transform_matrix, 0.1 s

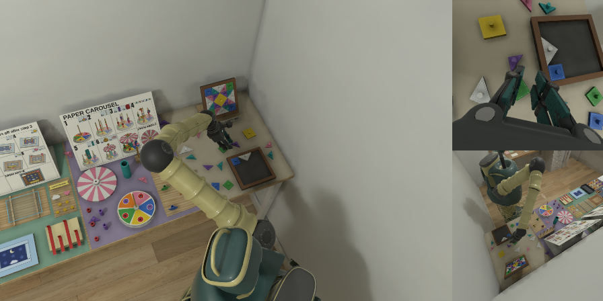R 416 -634 864, -45 -23 -87, -46 89 1, 24. Base. Camera 63 311 2452, 18 -49 -85, -87 -49 10
matrix: -0.765 -0.463 -0.447 0.416 -0.404 0.886 -0.228 -0.634 0.501 0.006 -0.865 0.864; gripper: 0.024
base: 0.000 0.000 0.000

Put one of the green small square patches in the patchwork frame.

matrix: -0.754 -0.487 -0.441 0.422 -0.424 0.874 -0.239 -0.636 0.501 0.007 -0.865 0.855
